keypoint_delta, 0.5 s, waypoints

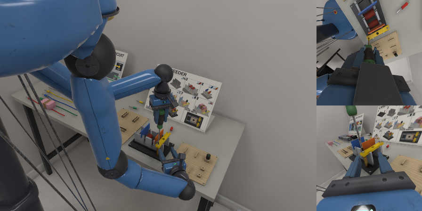R 79 767 734, -30 8 95, 95 0 30, 50. L 43 615 784, 0 100 0, 94 0 35, 31. Base. Camera 855, 3 57 82, 100 -5 0

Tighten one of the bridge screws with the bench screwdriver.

R500500500 L501502497470501473531500531 B500500500
